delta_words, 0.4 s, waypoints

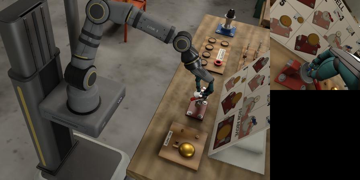R 291 754 780, 2 100 -3, 83 -4 -56, 11, tips 12 28 105, 18 49 106, 3 53 106. Base. Camera 855, 3 70 72, 100 -4 0

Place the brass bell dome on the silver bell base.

R left 22 up 22 near 65 tipaway 1 ccw 15 tipleft 1 open 17t500492499i500510499m500508500 B500500500
